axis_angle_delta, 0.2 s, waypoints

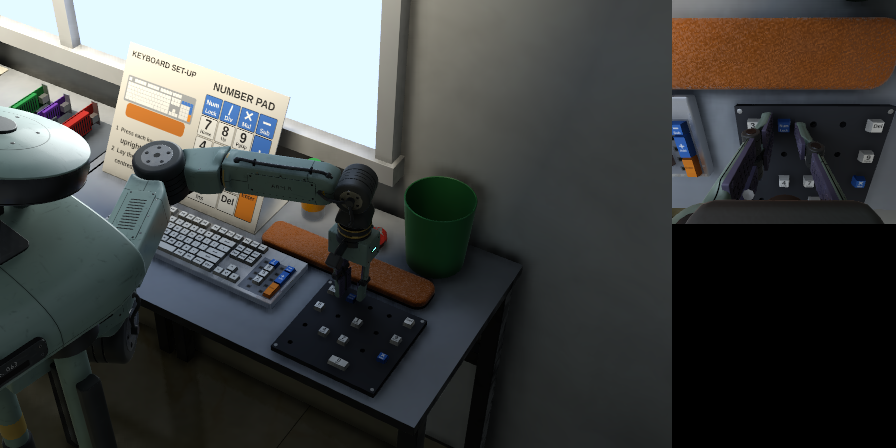R 715 -117 844, 0 1 -100, 17 -98 -1, 27. Base. Camera -333 -977 2169, 57 50 -65, 66 -75 1

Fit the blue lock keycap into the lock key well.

position: 0.0 -0.1 -0.9; rotation: -0.45 -0.89 0.00 0.4
